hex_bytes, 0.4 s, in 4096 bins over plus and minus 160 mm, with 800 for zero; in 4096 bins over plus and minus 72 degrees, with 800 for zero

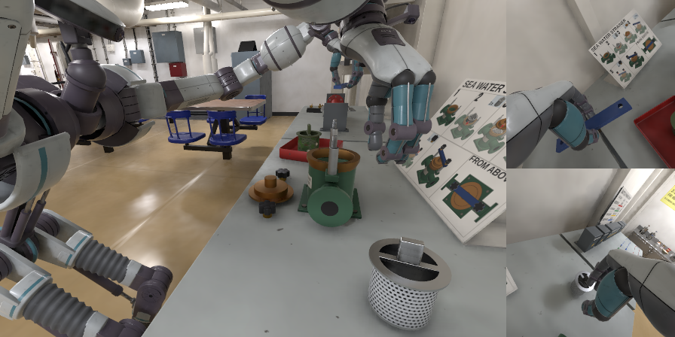R 192 117 363, 0 100 0, 5 0 -100, 34, tips 21 31 153, 29 85 155, 6 85 155. L 357 80 1051, 1 100 0, -85 0 53, 23, tips 22 -36 153, 31 -79 154, 6 -80 155. Camera 323, -2 38 93, 100 4 0

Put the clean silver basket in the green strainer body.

7D1BD49978067FF994B658008008008008008008008008008007FE800800800800EFC800800800800800800800800800
